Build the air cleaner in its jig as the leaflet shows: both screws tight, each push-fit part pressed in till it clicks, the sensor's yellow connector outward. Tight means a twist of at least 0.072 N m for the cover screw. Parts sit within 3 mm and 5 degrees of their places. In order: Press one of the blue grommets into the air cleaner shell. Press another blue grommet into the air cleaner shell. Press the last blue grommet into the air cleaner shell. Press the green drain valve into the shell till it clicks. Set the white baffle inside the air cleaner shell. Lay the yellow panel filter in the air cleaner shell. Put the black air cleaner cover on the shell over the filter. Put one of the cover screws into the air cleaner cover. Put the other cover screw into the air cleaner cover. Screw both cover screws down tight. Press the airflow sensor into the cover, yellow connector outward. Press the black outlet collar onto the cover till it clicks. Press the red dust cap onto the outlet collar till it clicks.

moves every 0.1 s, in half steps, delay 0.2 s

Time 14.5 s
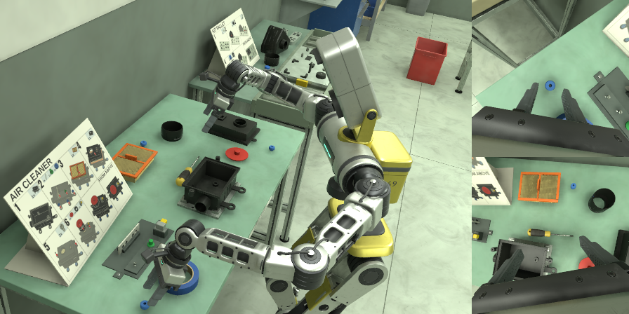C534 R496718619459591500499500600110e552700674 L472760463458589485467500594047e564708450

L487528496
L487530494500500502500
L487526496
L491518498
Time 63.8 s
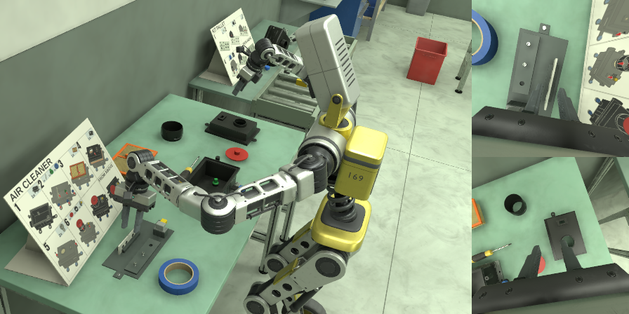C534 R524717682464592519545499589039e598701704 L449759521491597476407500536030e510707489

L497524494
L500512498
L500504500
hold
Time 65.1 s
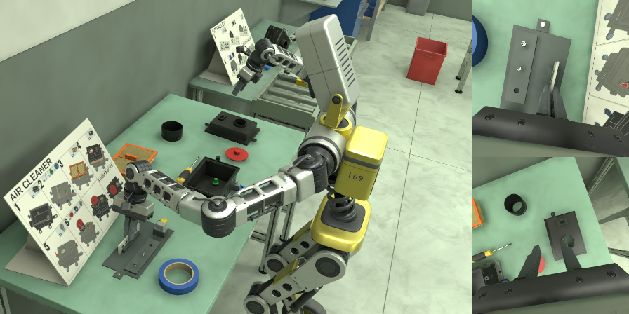C534 R524717682464592519545499589039e598701704 L449766519491597476407500536003e511710488

L518432521500514500500
L533430536500526500500
L544436549500534498500
L549442556500538498500
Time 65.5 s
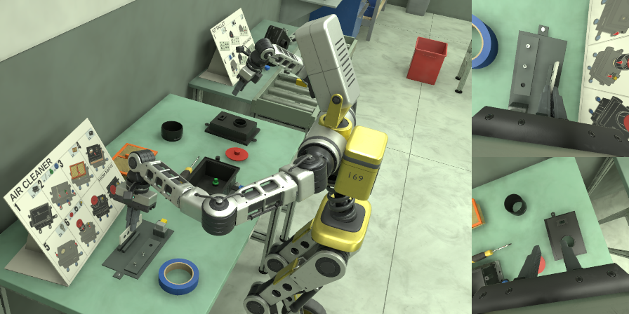C534 R524717682464592519545499589039e598701704 L450755521489597477409500541003e511706487

L552448559500538500500
L556458560500538500500
L557468562500540498500
L560480568500540498500e492482510
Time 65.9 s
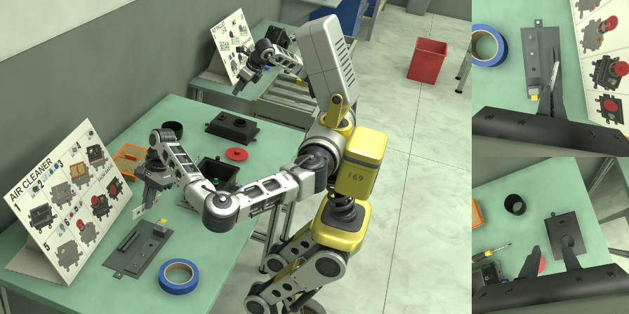C534 R524717682464592519545499589039e598701704 L461742533483596480423500564003e512703486

L562488570500538498500e489474514
L565494571502538500500
L565498573502538500500e483488526
L567500573500538498500e480486534
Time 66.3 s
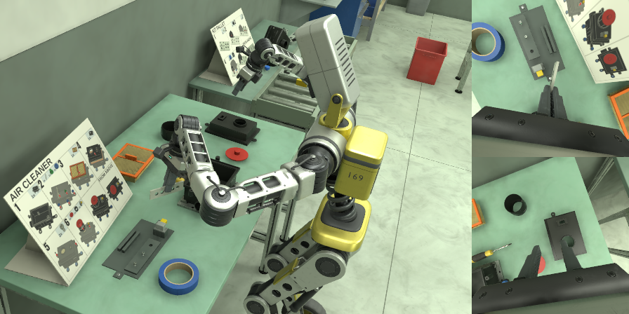C534 R524717682464592519545499589039e598701704 L474737547478596485445500584003e510699489

L567500573500538498500
L567502573500540500500e478490547
L565502571500538500500e479476551
L559506562502536500500e484476546
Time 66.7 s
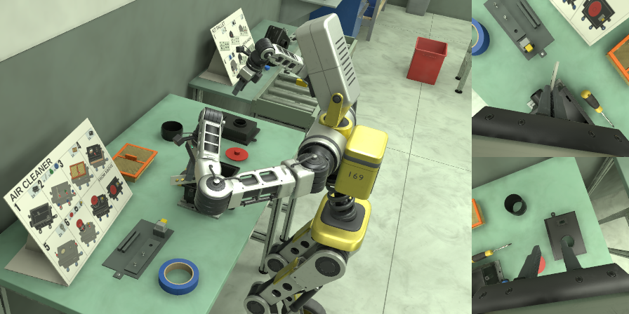C534 R524717682464592519545499589039e598701704 L489737563475597492472500596003e506697496

L549512552502532498500
L528518531502524498500
L510522512500514500500
L500514502500508500500
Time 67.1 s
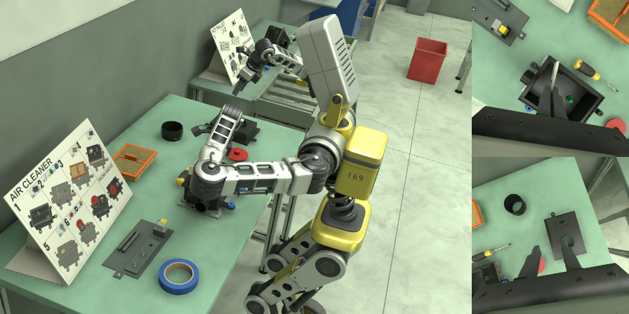C534 R524717682464592519545499589039e598701704 L501738576474597500498500600003e502694506

hold
L500500500
hold
L500502500
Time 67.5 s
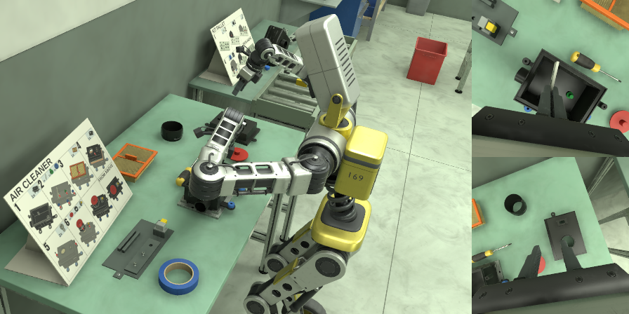C534 R524717682464592519545499589039e598701704 L503741578474597501506500600003e502695507

L500512500
L500524498
L498534498500504500500
L498542500500512500500
L500536500500522502500
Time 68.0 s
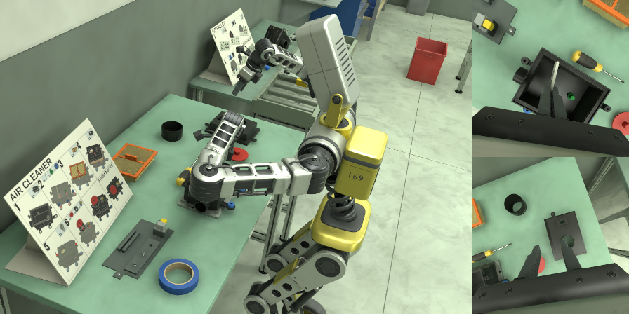C534 R524717682464592519545499589039e598701704 L503745578474597502506500600003e502697507

L500526500502530502500
L500520500502532500500
L500520500500528500500
L500524500500518500500
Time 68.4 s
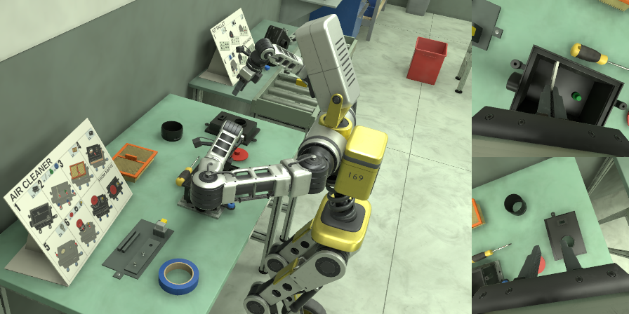C534 R524717682464592519545499589039e598701704 L503752578475597507524500597003e503700504

L500528500500508500500
L500528500500504500500
L500526500
L500522500
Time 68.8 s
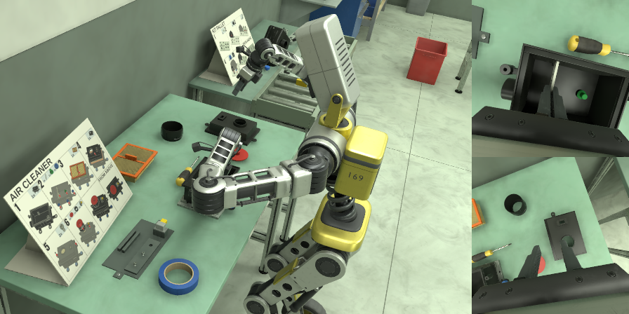C534 R524717682464592519545499589039e598701704 L503757578476597509535500594003e504703501

L500522500
L500518500
L500514500
hold
